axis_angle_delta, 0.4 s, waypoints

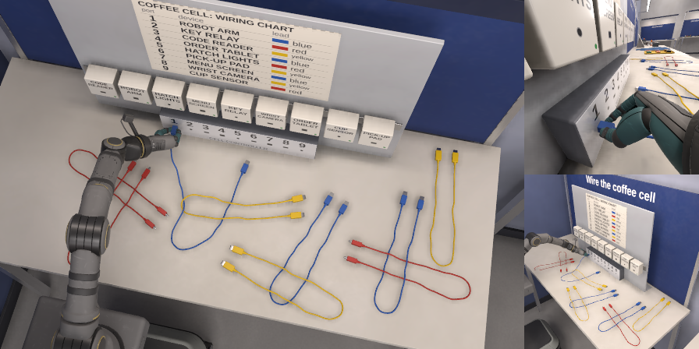R 699 -35 56, 75 -2 -66, -5 -100 -2, 2, tips 12 29 103, 13 49 106, 5 38 53. Base. Camera -34 -450 1755, 36 8 -93, 21 -98 0

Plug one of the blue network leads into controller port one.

position: 0.1 0.2 -0.2; rotation: 0.13 -0.45 0.89 0.4; gripper: 0.3; thumb: 0.0 -0.1 0.0; index: 0.0 0.1 0.0; middle: 0.0 0.0 0.0
base: 0.0 0.0 0.0
